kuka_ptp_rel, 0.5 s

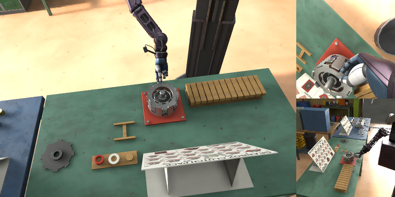R joints 75 61 -125 110 2 -36 -90, 493 -242 108, 94 27 -21, -18 -11 -98, 6, tips 12 29 105, 20 49 105, 5 48 106, -9 36 47, -18 35 43. Torso joints 807. Base. Camera 1153 -117 912, -56 -17 -81, -20 98 -6

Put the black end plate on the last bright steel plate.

PTP_REL {A1 11.93, A2 4.40, A3 -0.06, A4 8.26, A5 34.45, A6 -7.70, A7 -26.90}
GRIP(7.0)
SET_index({index_x 0.0, index_y 0.0, index_z 1.0})
SET_ring({ring_x 0.2, ring_y -2.2, ring_z 4.2})
SET_little({little_x 0.1, little_y -2.0, little_z 3.6})
SET_torso({t1 1.0})
